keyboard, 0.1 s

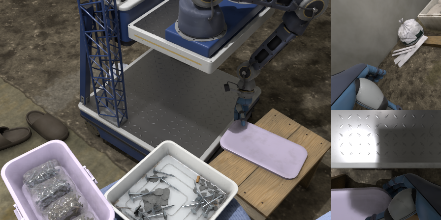R 292 1056 955, -1 50 -87, -6 87 50, 62, tips 13 -2 105, 18 73 106, 3 72 105, -10 72 102. L 705 527 1016, 0 100 0, -80 0 60, 81, tips 13 10 103, 18 -89 104, 3 -89 105, -11 -90 102. Camera 1321, 0 71 70, 100 0 0

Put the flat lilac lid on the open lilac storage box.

R> r1 w1 k4 e2 x3 thumb -1 -2 0 index 0 -1 0 middle 0 -1 0 ring 0 -1 0
